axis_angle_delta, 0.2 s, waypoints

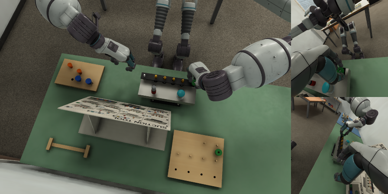R 611 -184 956, 0 0 -100, 17 99 0, 40, tips 22 28 153, 34 89 154, 9 88 155. L 626 157 921, 0 -1 -100, 86 51 -1, 18, tips 23 -38 153, 33 -78 154, 9 -75 154. Base. Camera 1053 37 1772, -35 -10 -93, -19 98 -3

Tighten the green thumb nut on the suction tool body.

right position: -0.1 0.0 0.1; rotation: -0.18 -0.28 0.94 0.2; gripper: 4.0; thumb: 0.0 0.0 0.0; index: -0.1 0.0 0.0; middle: 0.0 0.0 0.0
left position: -0.2 0.0 0.0; rotation: 0.12 -0.01 -0.99 4.6; gripper: 0.3; thumb: -0.4 -2.2 -0.7; index: -0.2 1.1 -0.4; middle: 0.0 0.6 -0.3
base: 0.1 0.0 0.0
